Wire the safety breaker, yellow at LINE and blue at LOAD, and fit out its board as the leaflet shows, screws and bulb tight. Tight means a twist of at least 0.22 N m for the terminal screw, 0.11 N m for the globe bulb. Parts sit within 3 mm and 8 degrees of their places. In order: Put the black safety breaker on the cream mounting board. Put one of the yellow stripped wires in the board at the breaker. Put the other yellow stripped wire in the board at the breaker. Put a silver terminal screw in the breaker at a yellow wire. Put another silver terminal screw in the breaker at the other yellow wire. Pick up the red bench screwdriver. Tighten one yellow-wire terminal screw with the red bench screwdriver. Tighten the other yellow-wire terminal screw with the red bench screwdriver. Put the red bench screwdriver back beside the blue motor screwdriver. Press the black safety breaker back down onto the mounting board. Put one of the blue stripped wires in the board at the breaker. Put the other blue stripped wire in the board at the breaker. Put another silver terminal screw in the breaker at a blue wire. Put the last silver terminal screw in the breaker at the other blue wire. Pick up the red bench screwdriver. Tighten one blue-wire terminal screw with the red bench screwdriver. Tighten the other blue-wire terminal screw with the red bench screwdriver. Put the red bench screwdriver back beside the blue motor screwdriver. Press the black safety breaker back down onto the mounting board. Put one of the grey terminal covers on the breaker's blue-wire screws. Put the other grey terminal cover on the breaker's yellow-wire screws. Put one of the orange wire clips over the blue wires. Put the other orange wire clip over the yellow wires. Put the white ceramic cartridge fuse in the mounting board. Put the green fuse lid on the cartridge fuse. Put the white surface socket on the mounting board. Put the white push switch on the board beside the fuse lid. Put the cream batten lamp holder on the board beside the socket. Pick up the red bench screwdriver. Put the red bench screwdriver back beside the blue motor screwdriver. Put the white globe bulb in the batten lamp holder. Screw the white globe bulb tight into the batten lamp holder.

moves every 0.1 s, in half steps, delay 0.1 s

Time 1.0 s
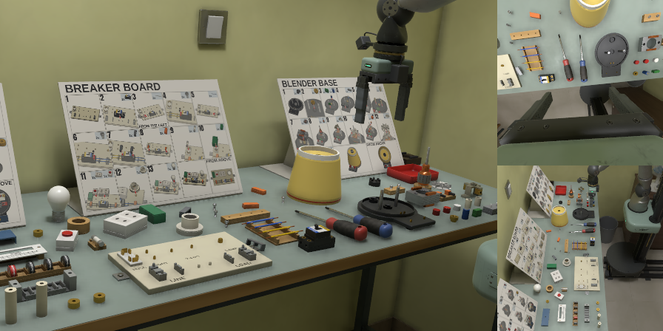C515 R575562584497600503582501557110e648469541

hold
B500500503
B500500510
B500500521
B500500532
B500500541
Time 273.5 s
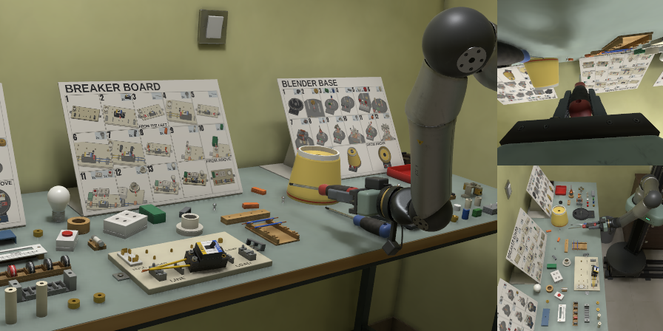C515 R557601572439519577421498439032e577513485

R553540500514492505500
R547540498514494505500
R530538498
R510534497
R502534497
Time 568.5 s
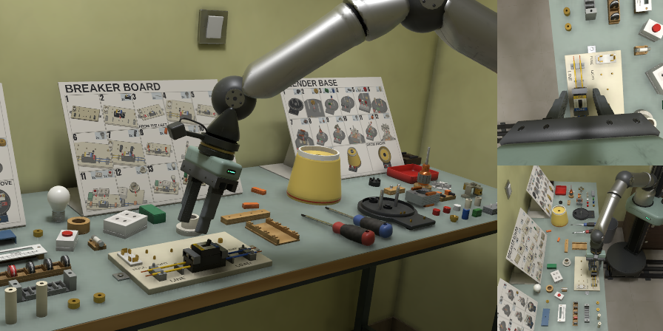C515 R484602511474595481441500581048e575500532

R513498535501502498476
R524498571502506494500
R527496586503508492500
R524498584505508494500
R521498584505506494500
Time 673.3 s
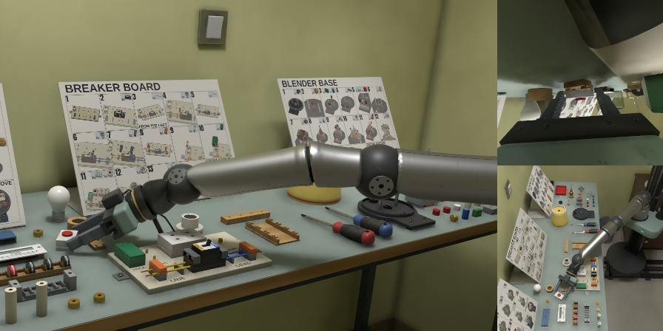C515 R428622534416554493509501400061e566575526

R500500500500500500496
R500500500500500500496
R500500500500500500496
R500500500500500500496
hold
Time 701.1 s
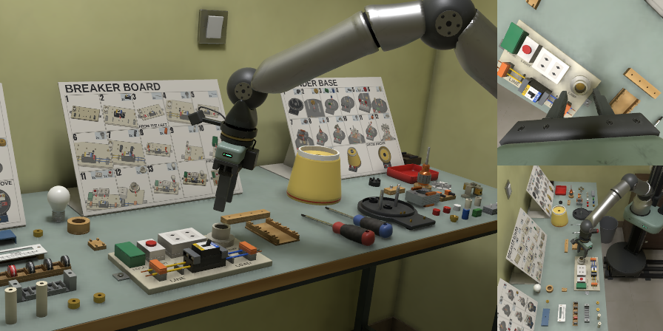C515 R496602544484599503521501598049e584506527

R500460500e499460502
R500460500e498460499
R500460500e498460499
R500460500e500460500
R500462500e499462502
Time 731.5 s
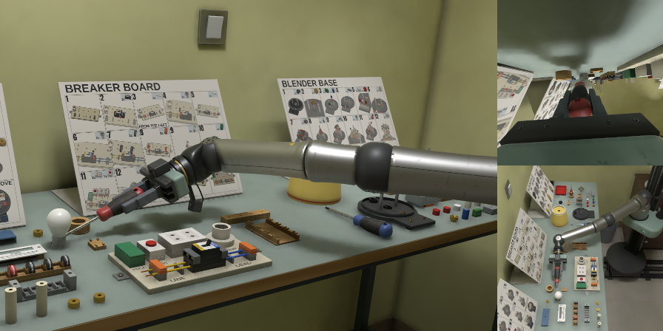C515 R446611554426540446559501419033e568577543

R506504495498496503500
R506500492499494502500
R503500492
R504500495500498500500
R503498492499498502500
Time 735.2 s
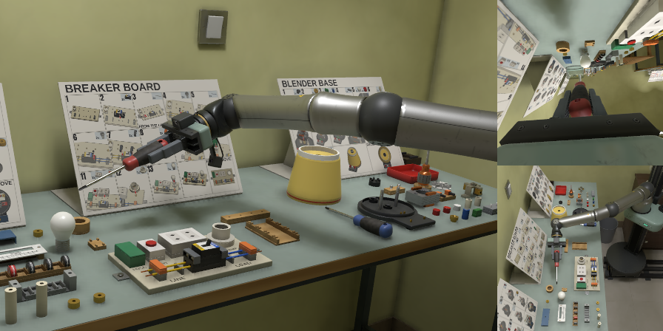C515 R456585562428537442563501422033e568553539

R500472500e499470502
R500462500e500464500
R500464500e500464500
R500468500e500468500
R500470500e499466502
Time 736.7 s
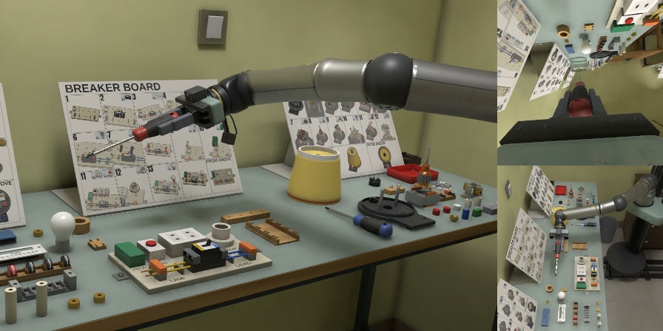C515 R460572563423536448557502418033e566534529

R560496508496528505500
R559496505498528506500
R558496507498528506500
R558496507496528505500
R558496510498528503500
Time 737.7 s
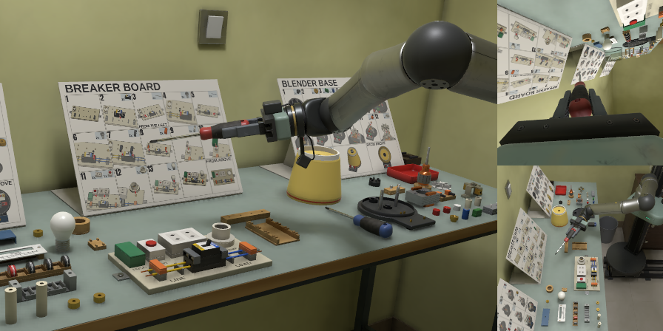C515 R497572568403525499501501400033e572519491

R580514511501532508500
R581512509501532508500
R584514509501534508500
R584516509501534508500
R581524509501530506500
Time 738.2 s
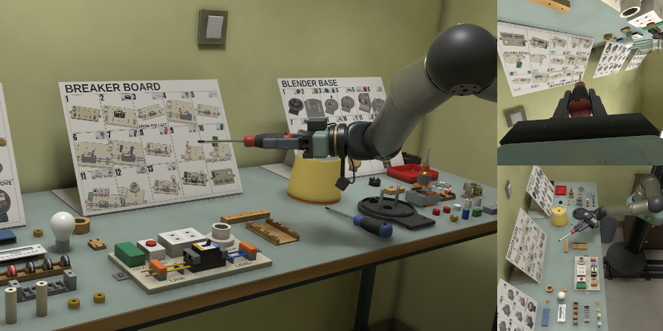C515 R520576570406518529471501404033e578518478

R575532510502528504500e512518471
R573538511502528501500
R571538509502526501500
R571538509502526501500
R570540508502526501500
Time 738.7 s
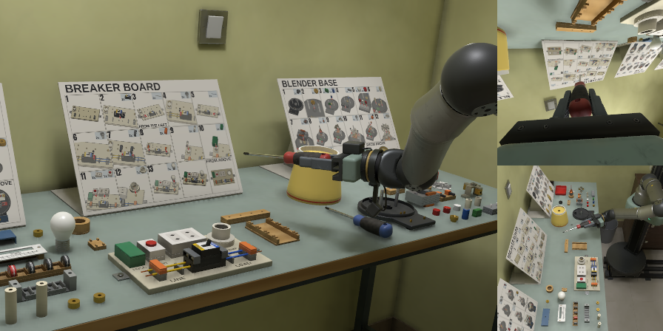C515 R540585573416515553447501415033e581524470

R570540508500526500500
R572540508499526502500e508524483
R562542502500522503500
R545546497503514502500
R535550491503508502500
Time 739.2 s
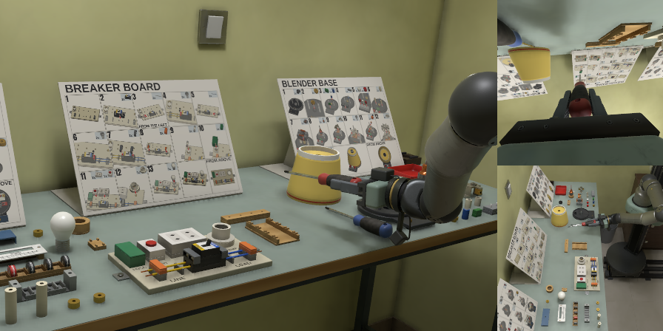C515 R558597574430513570429501429033e584533464

R531554489503506502500
R533552487503508502500e506550492
R536550490503508502500
R525544494
R508536499502502501500
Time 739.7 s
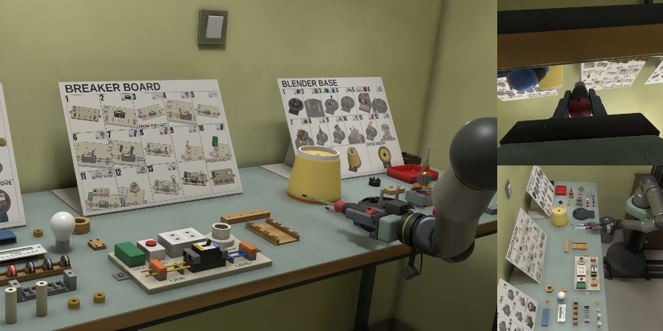C515 R568611571434509575425501434033e586548461

R502536501
R500534500
R501524498e500514507
hold
hold
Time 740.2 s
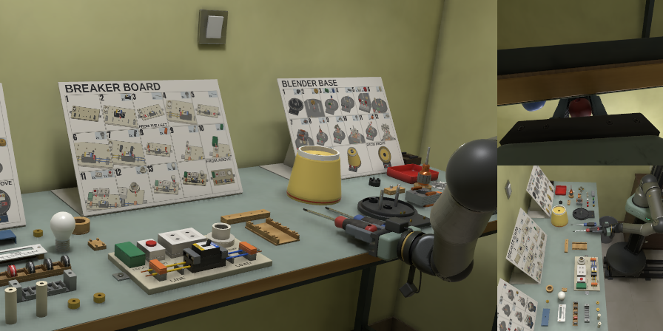C515 R568619571435509575424501435033e586555462

hold
hold
hold
R499502502
R497506500
R496508502
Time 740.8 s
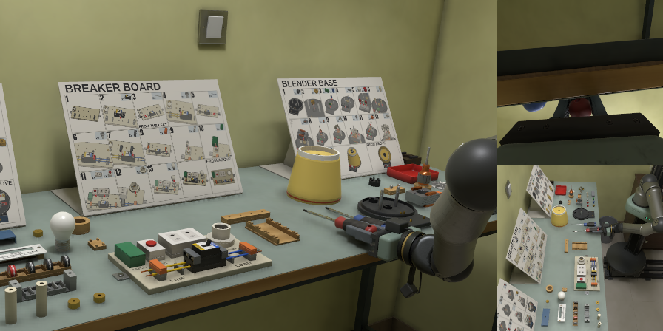C515 R568619571435509575424501434033e586555462

R497508500
R499508502
R499506502
R499504502
R500504500
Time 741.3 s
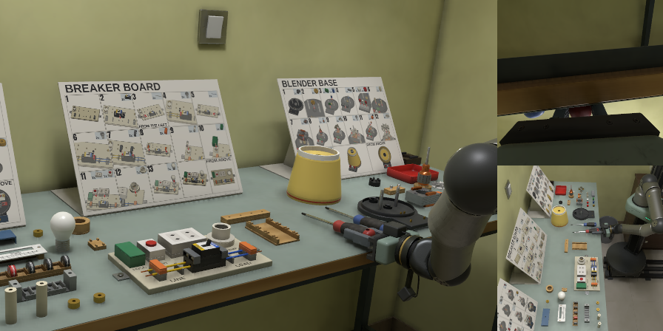C515 R568621571435509575424501434033e586557463

hold
R500502500
R498502499
R498504499
hold
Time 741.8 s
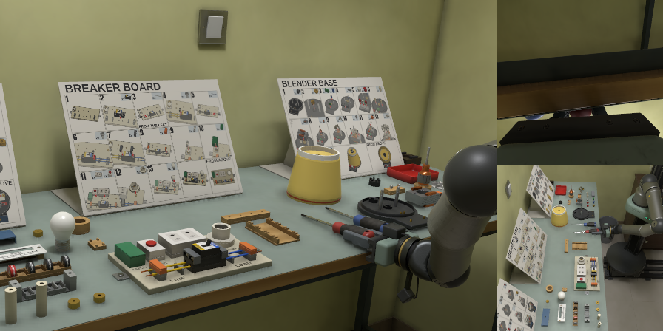C515 R567622571435509575424501435033e586558463

R500500500
hold
hold
hold
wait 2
R500500500501500498514
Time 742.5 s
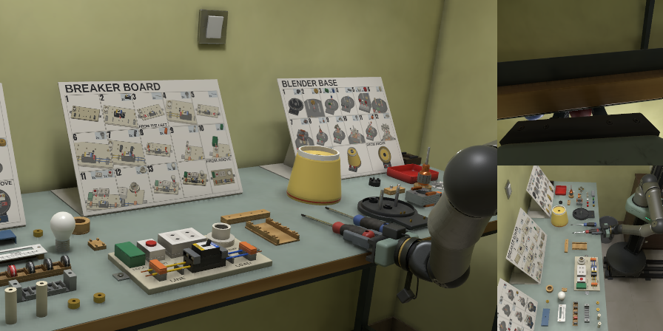C515 R567622571435509575424501435033e586558463

R500500500501498498509
hold
hold
hold
hold
R499486502
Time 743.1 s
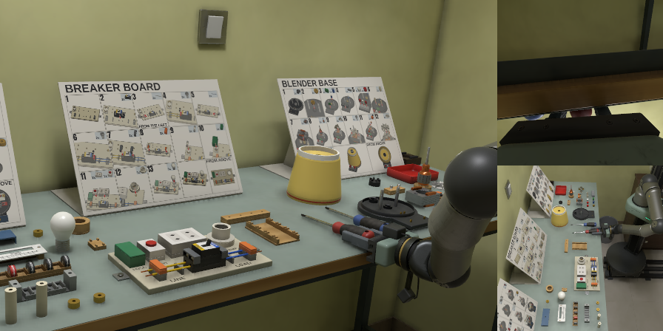C515 R567622571434509575425502434042e586558463

R499474502
R500470500
R500468500
R500468500
R502472501
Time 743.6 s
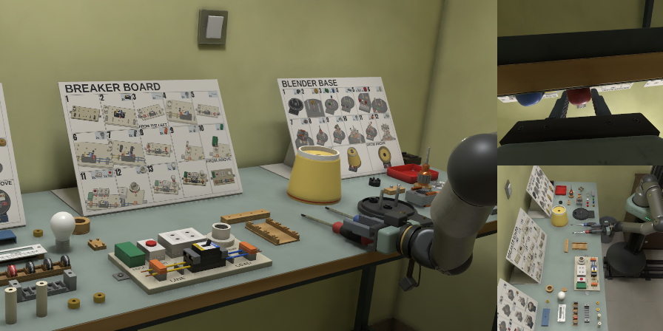C515 R567616571434509575425502434042e586553462

R500482500
hold
hold
hold
R476466505497496498508
R452432506495492496500e488422509
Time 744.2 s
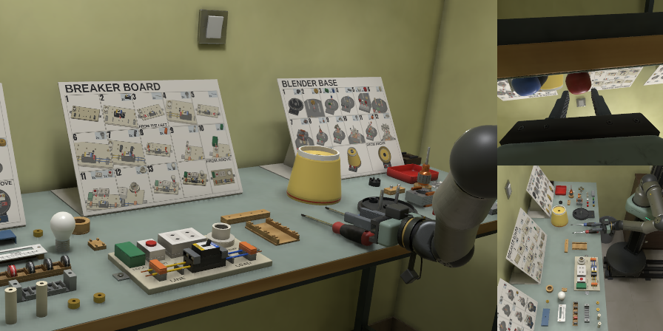C515 R567612571434509575425502434042e586550461

R445420509494490495500
R442422506494488495511
R432436490495480496500
R421450475498472499500e501446511
R414458467498468499500
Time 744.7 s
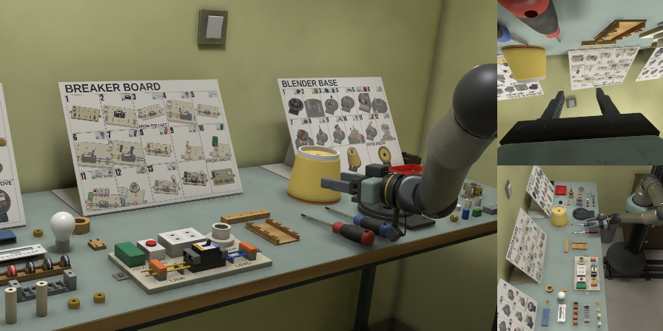C515 R552593572426516566433501425061e585529464

R412460467498466499500
R412458467500466497500
R413458469500466497500
R416458468498466499500e494462528
R417462467497468498505
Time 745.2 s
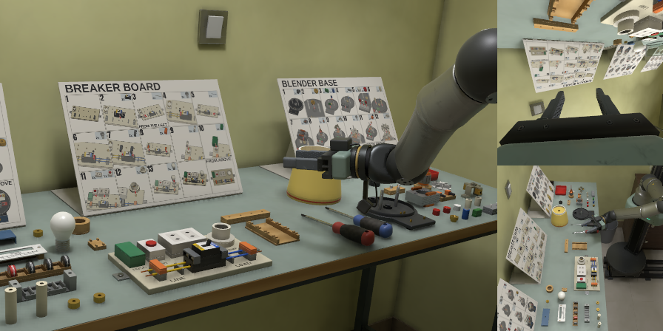C515 R528581563410518540459502409061e585518468

R418470465498476496500
R420478466499484494500
R418482465499486494500
R417480467499486494500
R417480467499486494500
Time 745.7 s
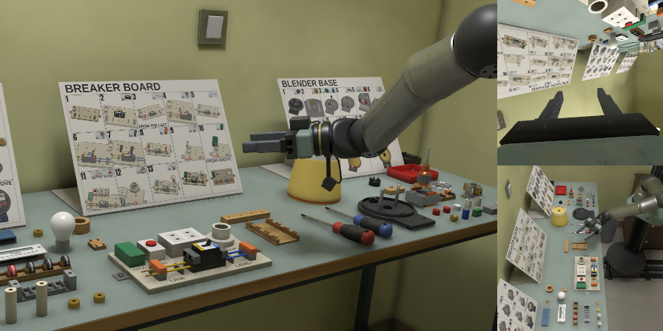C515 R507574555405521521478501402066e585510472

R418480465499488494500
R418480465498488493500
R418478465498486493500
R417480467499486494500
R416484465499488494500
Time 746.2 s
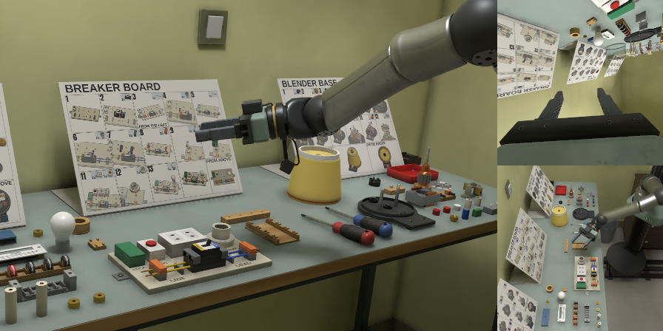C515 R482567545404528508492501400066e583507477

R416492468499492494500
R416498471499496494500
R415502473501496496500
R415500473
R415502473500498497500
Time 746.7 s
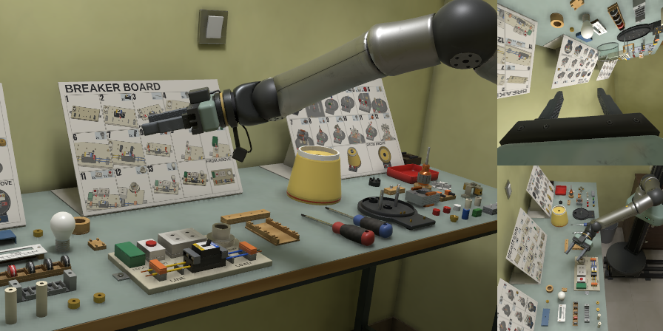C515 R458565536405532501500501400066e578510485

R415502470498498496500
R415502470498496496500
R421502472500496497500
R452502483
hold
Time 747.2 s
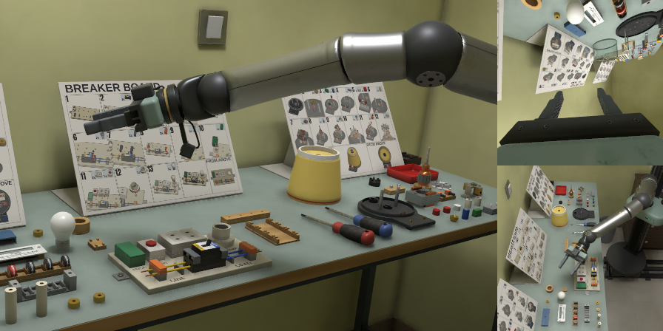C515 R437565529406535498503501400066e570520498

hold
R500502500
hold
R500506500
R500518500e500514503
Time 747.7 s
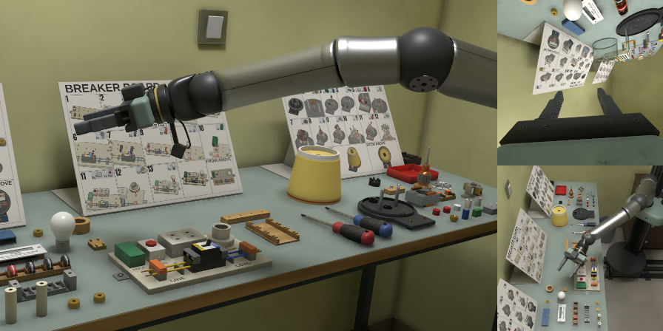C515 R433565528406535498503501400066e570521500

R500530500e500528503
R500540500e500540500
R500548500e498546499
R500548500e498544499
R500542500e500540500
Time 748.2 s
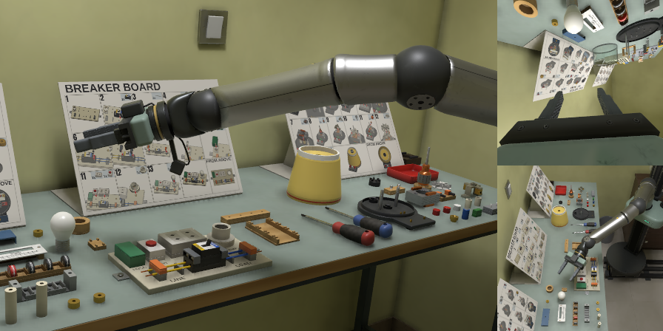C515 R433573528406535498503501400066e570530500

R500540500e500540500
R500538500e500538500
R500538500e500538500
R500536500e500538500
R500538500e500538500
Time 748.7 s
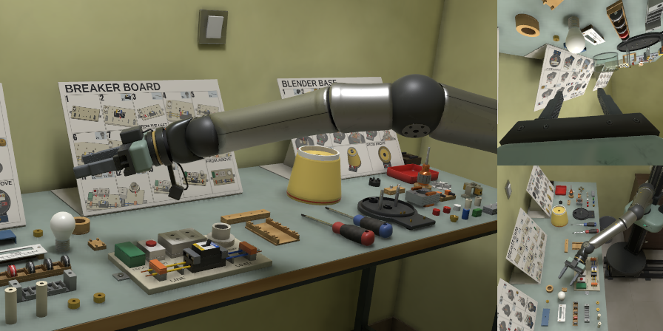C515 R433585528406535498503501400066e570541500

R500540500e500540500
R500540500e500540500
R500538500e500538500
R500538500e500538500
R500538500e500538500
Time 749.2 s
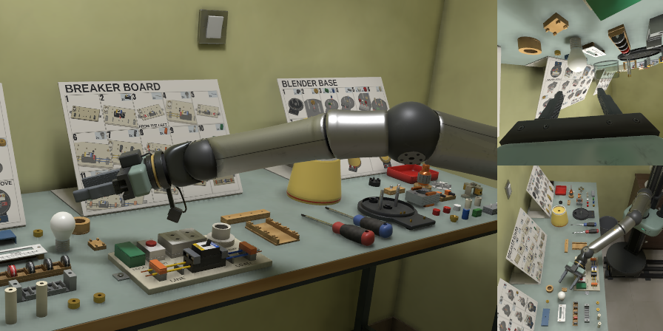C515 R433595528406535498503501400066e570552500

R500538500e500538500
R500536500e500536500
R500530500e502532501
R500518500e502524501
R500506500
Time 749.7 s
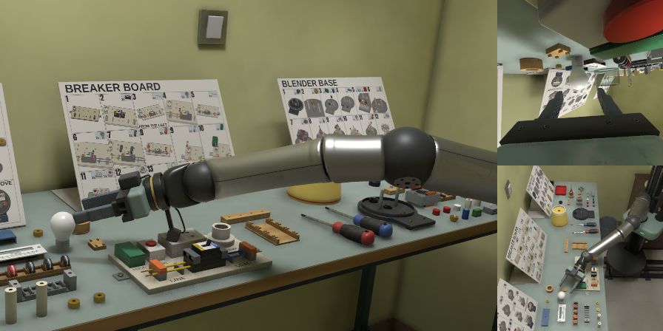C515 R433606528406535498503501400066e570562500

hold
hold
hold
hold
R499502502
R494504501
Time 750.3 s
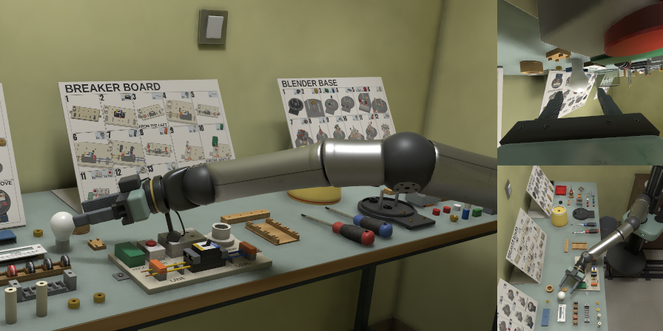C515 R433607528406535498503501400066e570563500

R493508500
R492510501
R492510501
R492508501
R493508500
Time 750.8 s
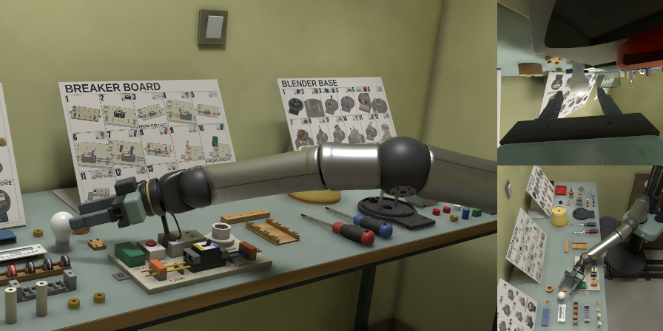C515 R431609528406535498503501400066e569566503

R493508500
R492508501500502500500
R492508501
R492508501
R490506500
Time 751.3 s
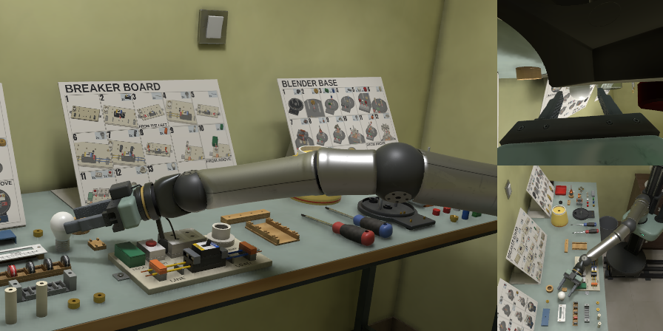C515 R429611528406535499502501400066e568569505

R489506501
R489506501
R490504500
R488502499
R490502500
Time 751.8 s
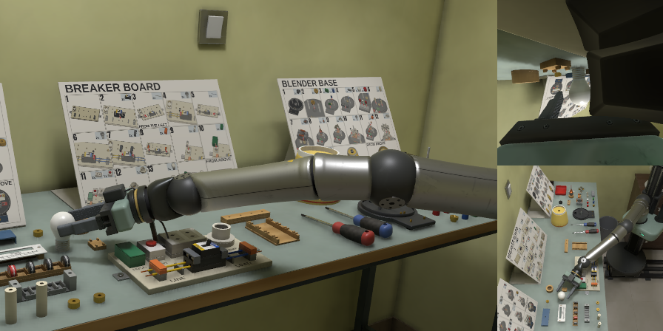C515 R426612528406535499502501400066e567573509

R490504500
R488504499
R489504501
R493502500
R496500502
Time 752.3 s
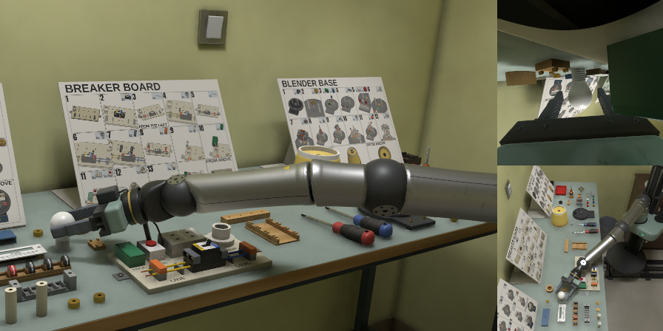C515 R423613528406535499502501400066e566579515

hold
hold
R500500497
hold
hold
R500500500500500500497
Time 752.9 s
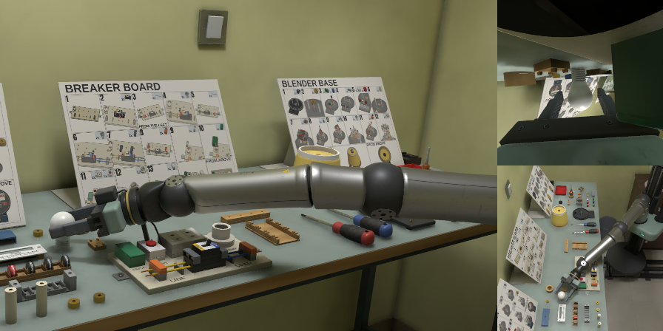C515 R422613528406535499502501400066e566580516

hold
R500500500500500500497
hold
R500500500500500500497
hold
